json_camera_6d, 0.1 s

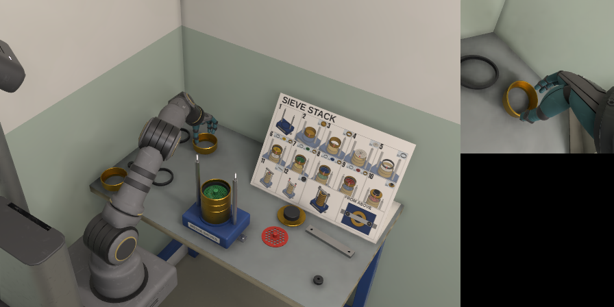R -88 -59 1815, -1 75 66, 63 -51 59, 56, tips 13 7 106, 18 74 106, 4 77 105. Base. Camera 1207, 1 -76 -65
{"arm": {"position": [-0.088, -0.059, 1.815], "rotation": [-0.776, -0.418, 0.472, 0.630, -0.505, 0.589], "gripper": 0.056, "thumb": [0.013, 0.007, 0.106], "index": [0.018, 0.074, 0.106], "middle": [0.004, 0.077, 0.105]}, "base": [0.000, 0.000, 0.000]}

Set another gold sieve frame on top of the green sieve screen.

{"arm": {"position": [-0.088, -0.059, 1.815], "rotation": [-0.776, -0.419, 0.472, 0.631, -0.506, 0.589], "gripper": 0.066, "thumb": [0.013, 0.000, 0.105], "index": [0.018, 0.079, 0.105], "middle": [0.004, 0.079, 0.105]}, "base": [0.000, 0.000, 0.000]}
